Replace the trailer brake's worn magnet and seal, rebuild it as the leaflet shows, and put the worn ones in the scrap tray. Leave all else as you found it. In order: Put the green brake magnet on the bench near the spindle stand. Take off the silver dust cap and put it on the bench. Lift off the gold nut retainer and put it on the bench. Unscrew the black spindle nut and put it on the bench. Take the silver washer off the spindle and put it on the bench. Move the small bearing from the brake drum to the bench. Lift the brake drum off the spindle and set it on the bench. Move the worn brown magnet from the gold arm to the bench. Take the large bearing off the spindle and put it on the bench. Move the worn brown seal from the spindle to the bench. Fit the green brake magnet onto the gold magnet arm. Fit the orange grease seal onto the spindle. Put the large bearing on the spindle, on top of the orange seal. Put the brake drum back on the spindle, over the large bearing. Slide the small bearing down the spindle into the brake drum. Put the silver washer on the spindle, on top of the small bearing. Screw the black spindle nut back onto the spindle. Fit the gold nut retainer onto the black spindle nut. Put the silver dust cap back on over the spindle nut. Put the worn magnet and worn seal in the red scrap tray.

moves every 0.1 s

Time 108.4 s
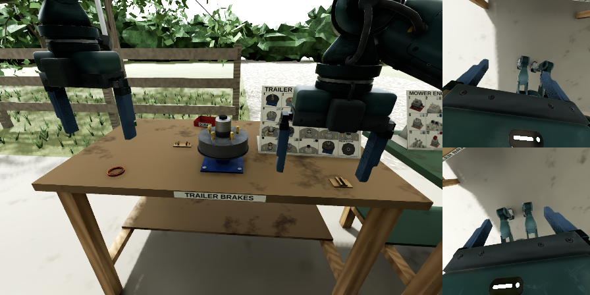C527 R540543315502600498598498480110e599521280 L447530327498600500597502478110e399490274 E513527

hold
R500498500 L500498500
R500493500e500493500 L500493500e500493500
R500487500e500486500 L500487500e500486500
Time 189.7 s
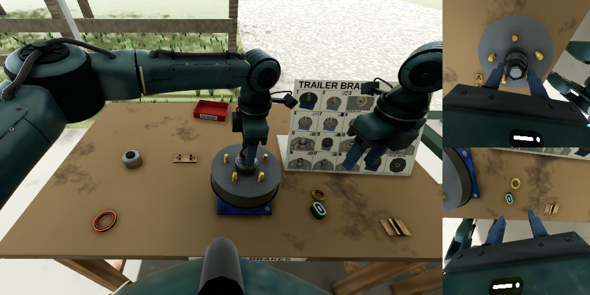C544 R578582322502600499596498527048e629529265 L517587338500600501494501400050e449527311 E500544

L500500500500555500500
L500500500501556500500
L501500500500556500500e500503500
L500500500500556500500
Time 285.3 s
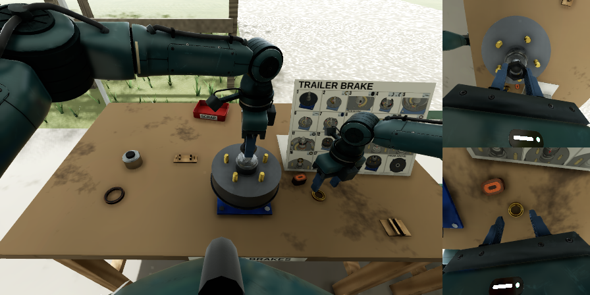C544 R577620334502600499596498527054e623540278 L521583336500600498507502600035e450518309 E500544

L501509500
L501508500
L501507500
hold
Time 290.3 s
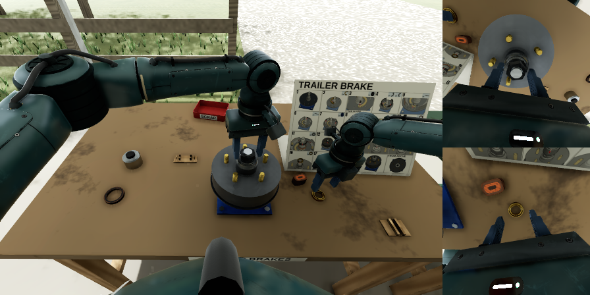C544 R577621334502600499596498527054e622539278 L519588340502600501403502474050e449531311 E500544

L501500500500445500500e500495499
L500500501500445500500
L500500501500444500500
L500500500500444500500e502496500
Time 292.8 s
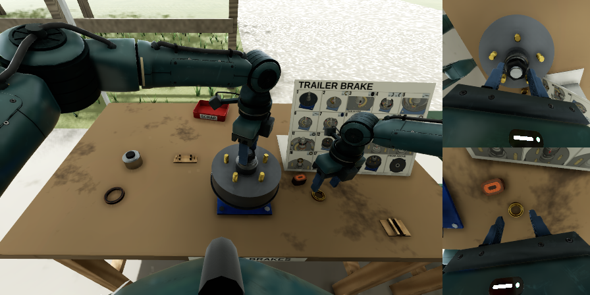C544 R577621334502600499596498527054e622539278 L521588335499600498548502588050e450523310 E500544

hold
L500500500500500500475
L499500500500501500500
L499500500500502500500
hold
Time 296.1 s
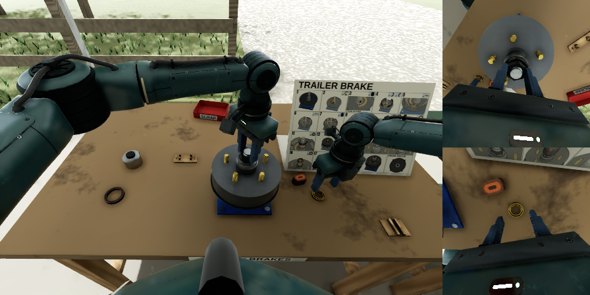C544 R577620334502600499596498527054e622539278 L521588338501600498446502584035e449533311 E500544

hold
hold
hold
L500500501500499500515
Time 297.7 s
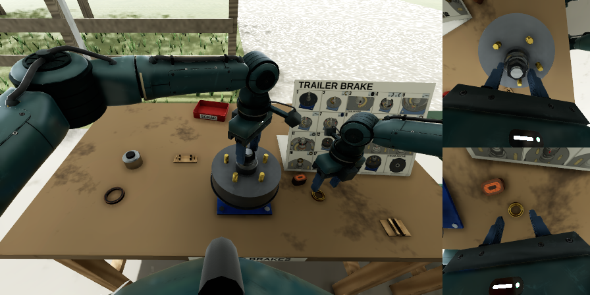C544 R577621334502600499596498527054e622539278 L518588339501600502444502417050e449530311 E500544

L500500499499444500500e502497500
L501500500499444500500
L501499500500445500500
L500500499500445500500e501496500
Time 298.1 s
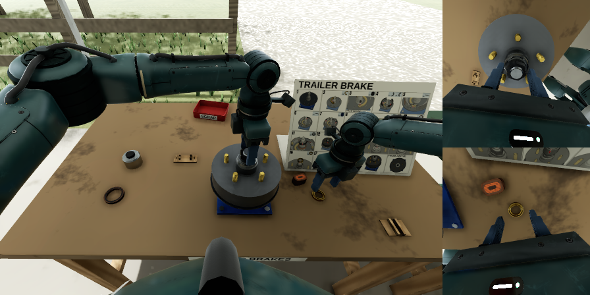C544 R577620334502600499596498527054e622539278 L517588337500600502524502403050e449529311 E500544

L500500500500444500500
L500501500500444500500e500494499
L499501500500445500500
L500499499500445500500
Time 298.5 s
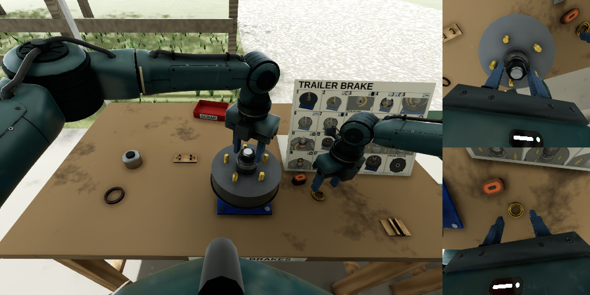C544 R577620334502600499596498527054e622539278 L517588335498600501588502452050e449527311 E500544

L500499500500444500500e500495499
L500500500500444500500
L500500500500444500500
L500500500500445500500e502494499
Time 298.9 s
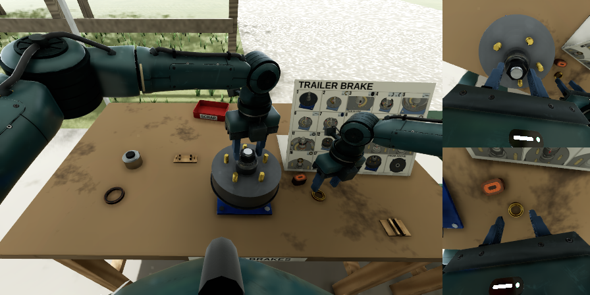C544 R577620334502600499596498527054e622539278 L519588335498600499594502533050e449525310 E500544

L500500501500446500500
L501500500500449500500
L501500500500456500500e502495499
L500500500500474500500
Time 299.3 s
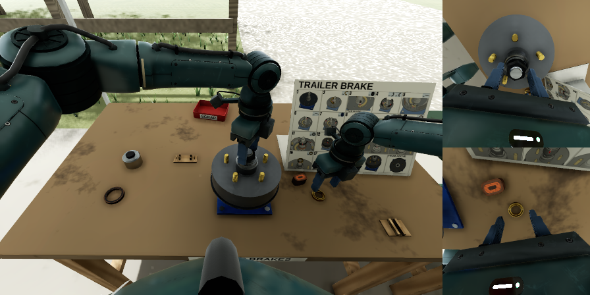C544 R577620334502600499596498527054e622539278 L521588335499600498551502586050e450523310 E500544

hold
L500500500500499499500
L500500500
L500500500500500500500
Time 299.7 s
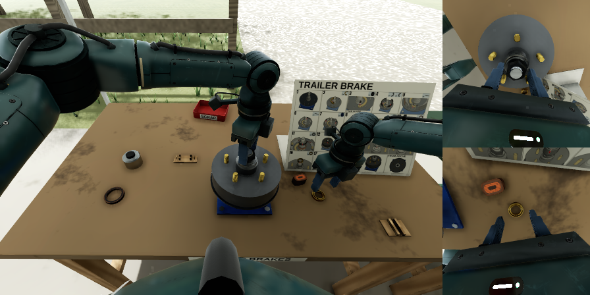C544 R577621334502600499596498527054e622539278 L521588335500600498549502587050e450523310 E500544

hold
hold
hold
L500500499500501500475
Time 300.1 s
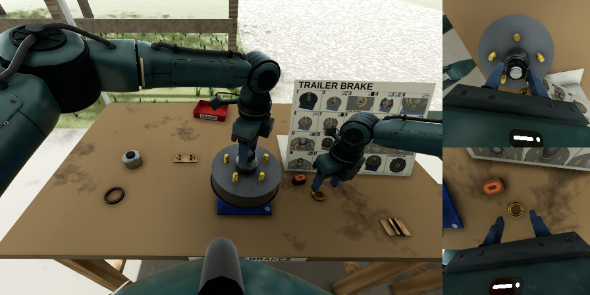C544 R577621334502600499596498527054e622539278 L521588335499600498549502587050e450523310 E500544

L499500499500502500500
hold
L499500500500503500500
L499500500500518500500
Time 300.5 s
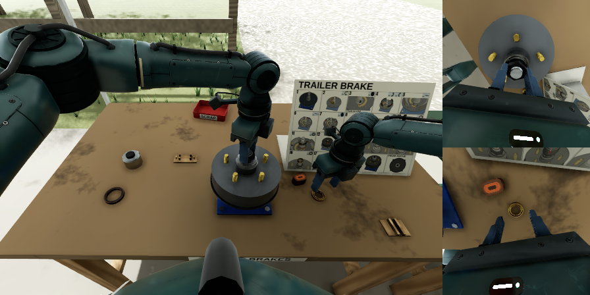C544 R577621334502600499596498527054e622539278 L521588335499600499551502586035e450523310 E500544

L499500500500534500500
L500500499500546500500e501503501
L500500499500553500500
L500500499500555500500
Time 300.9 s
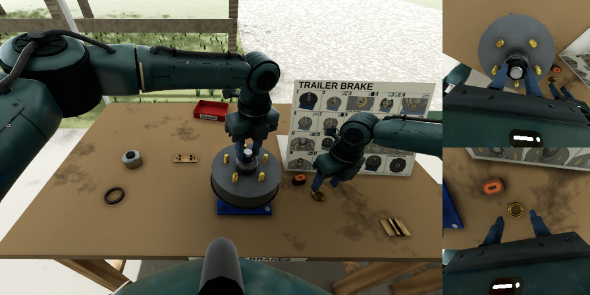C544 R577621334502600499596498527054e622539278 L519588334499600499596502529035e449525310 E500544

L500500499500555500500e501504501
L500500500500556500500
L500500500500556500500
L500500499500556500500e501504501
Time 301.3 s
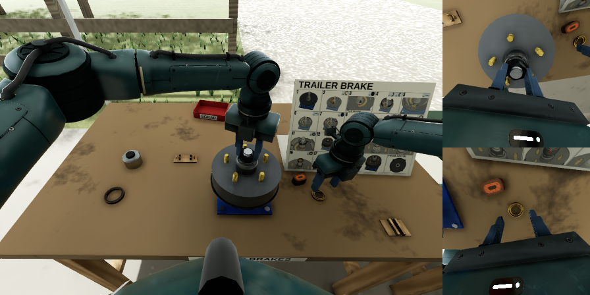C544 R577620334502600499596498527054e622539278 L517588335499600501586502449035e449527311 E500544

L500500499500556500500
L500500499500556500500
L500500500500556500500e500501500
L500500500500556500500
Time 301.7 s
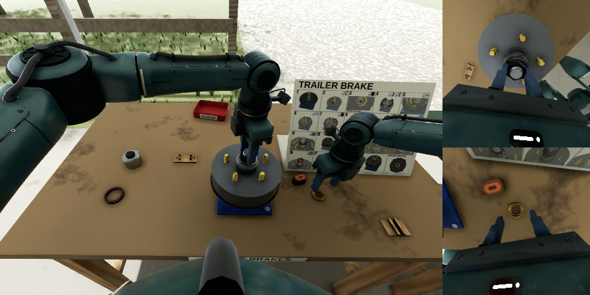C544 R577620334502600499596498527054e622539278 L517588337500600502519502402035e449528311 E500544

L500500500500555500500
L500500500500555500500
L500500500500556500500e499502500
L500500500500556500500
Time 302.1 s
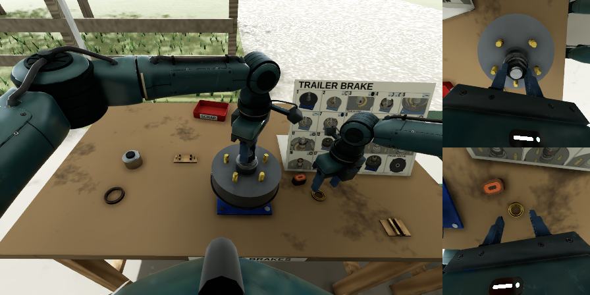C544 R577620334502600499596498527054e622539278 L518588339501600501441502419035e449530311 E500544

L500500500500556500500
L500500500500556500500e499503500
L500500500500556500500
L500500500500556500500e500500500
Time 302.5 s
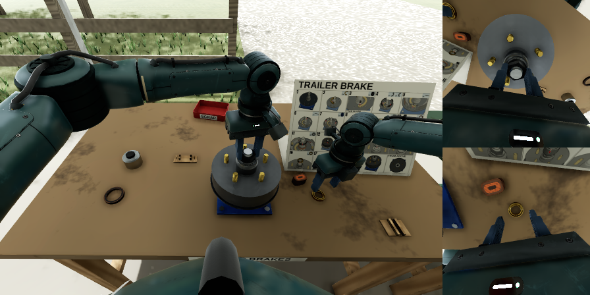C544 R577621334502600499596498527054e622539278 L520588339502600500401502490035e449531311 E500544

L500500500500555500500
L500500500500555500500
L500500500500555500500e500501500
L500500500500551500500
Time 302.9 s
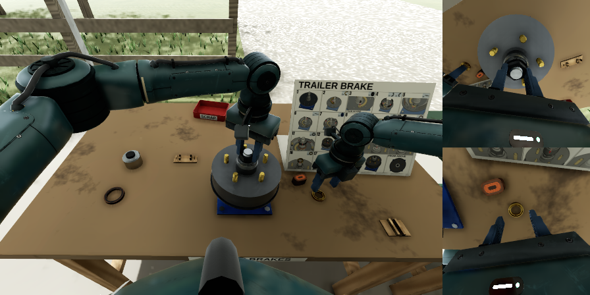C544 R577620334502600499596498527054e622539278 L521588338501600499424502566035e449532311 E500544

L500500500500544500500
L500500500500526500500
L500500500500509500500
hold
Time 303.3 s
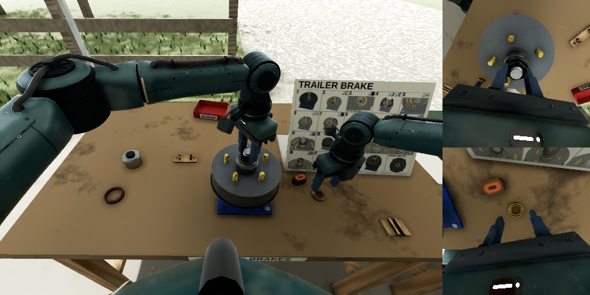C544 R577620334502600499596498527054e622539278 L522588338501600499449502586035e449533311 E500544

hold
L500499500500499500515
L500499500500496500500
L500500500500482500500
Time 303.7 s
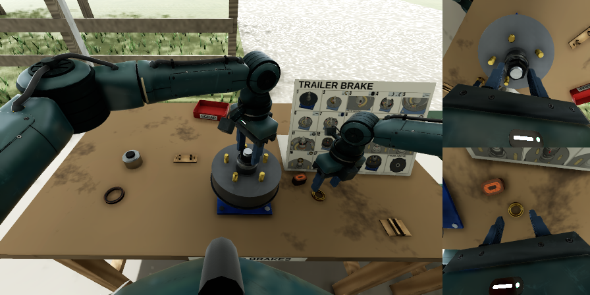C544 R577620334502600499596498527054e622539278 L522588338501600499444502583050e449532311 E500544

L500501500500466500500e501497500
L500501500500454500500
L500500500500447500500
L500500500500444500500e501497500
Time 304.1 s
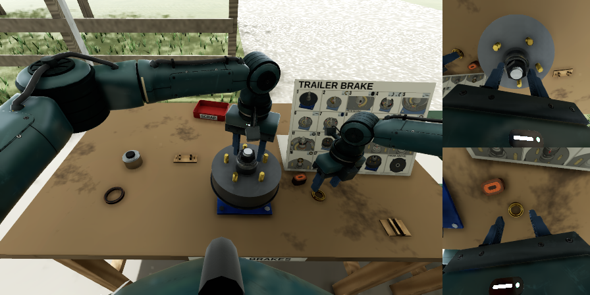C544 R577620334502600499596498527054e622539278 L521588339502600500404502527050e449532311 E500544

L499500500500444500500
L499500500500445500500
L500500499500445500500e501497500
L500500500500444500500
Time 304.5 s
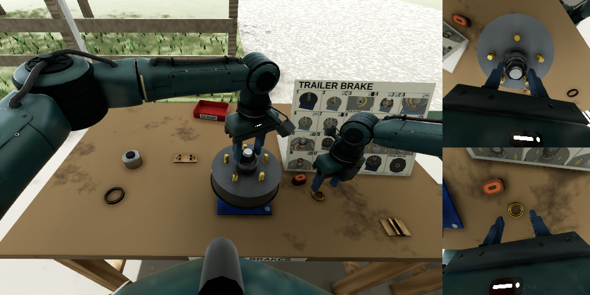C544 R577621334502600499596498527054e622539278 L519588339501600501415502447050e449531311 E500544

L500500500500444500500
L500500500500444500500e502496500
L500500500500445500500
L501500500500445500500
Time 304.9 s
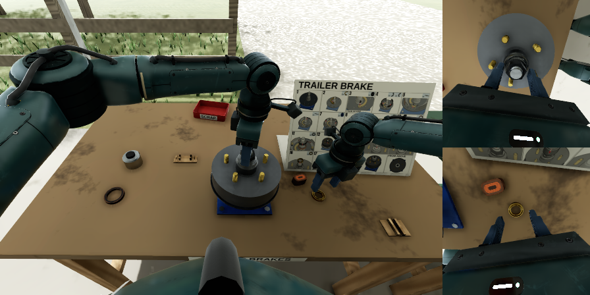C544 R577621334502600499596498527054e622539278 L517589338500600502482502402050e449530311 E500544

L501500500500444500500e500496499
L500500500500444500500
L500500500500445500500
L500500500500445500500e500494499
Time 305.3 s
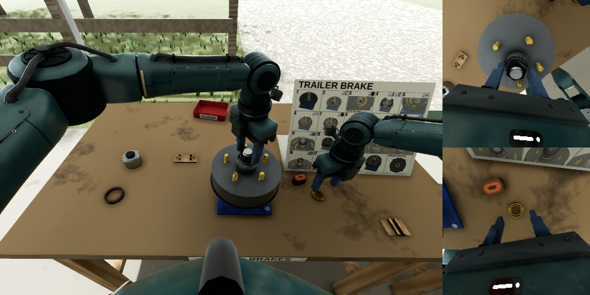C544 R577620334502600499596498527054e622539278 L517589336499600501561502421050e449529311 E500544

L500500500500444500500
L500499500500444500500
L500500499500444500500e499496499
L500500500500445500500
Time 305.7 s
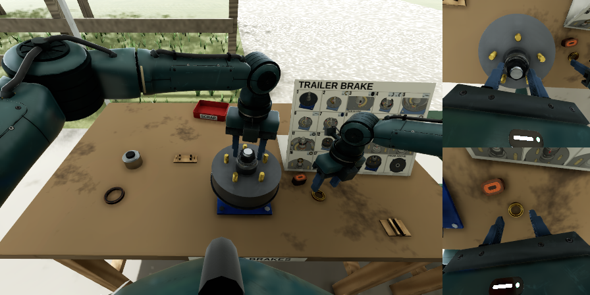C544 R577620334502600499596498527054e622539278 L518588335498600500600502492050e449526311 E500544

L500500500500445500500e501494499
L500500501500444500500
L500499500500445500500
L500500500500449499500e499494499
